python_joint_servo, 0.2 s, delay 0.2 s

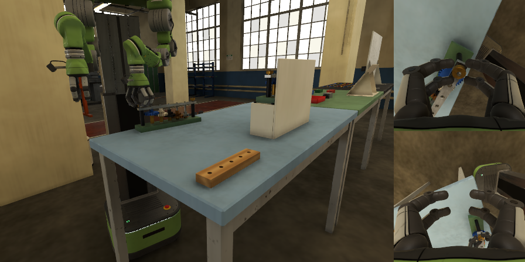R joints 12 -35 87 63 116 153 -69, 422 -268 1021, 0 1 -100, -99 12 0, 35, tips 18 -26 130, 18 25 131, -18 25 131, -18 -25 131. L joints -40 -35 92 44 135 126 -154, 364 -42 966, 0 0 -100, -86 -51 0, 17, tips 19 17 131, 18 -16 130, -18 -17 130, -18 17 131. Torso joints 807. Base. Camera 1320 -308 1118, -83 48 -27, 51 86 -3
right.servo_j([0.206, -0.618, 1.510, 1.107, 2.026, 2.670, -1.205])
right.gripper.move(0.035)
right.move_thumb(0.018, -0.026, 0.130)
right.move_index(0.018, 0.025, 0.131)
right.move_middle(-0.018, 0.025, 0.131)
right.move_ring(-0.018, -0.025, 0.131)
left.servo_j([-0.703, -0.615, 1.609, 0.771, 2.361, 2.203, -2.686])
left.gripper.move(0.017)
left.move_thumb(0.019, 0.017, 0.131)
left.move_index(0.018, -0.016, 0.130)
left.move_middle(-0.018, -0.017, 0.130)
left.move_ring(-0.018, 0.017, 0.131)
torso.move(0.807)
base.move(0.000, 0.000, 0.000)

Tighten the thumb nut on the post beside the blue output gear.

right.servo_j([0.206, -0.625, 1.528, 1.096, 2.026, 2.670, -1.206])
right.move_index(0.018, 0.025, 0.130)
right.move_middle(-0.018, 0.026, 0.131)
left.servo_j([-0.702, -0.609, 1.594, 0.792, 2.347, 2.225, -2.627])
left.gripper.move(0.018)
left.move_index(0.018, -0.017, 0.130)
left.move_middle(-0.018, -0.018, 0.131)
left.move_ring(-0.018, 0.017, 0.130)
torso.move(0.805)
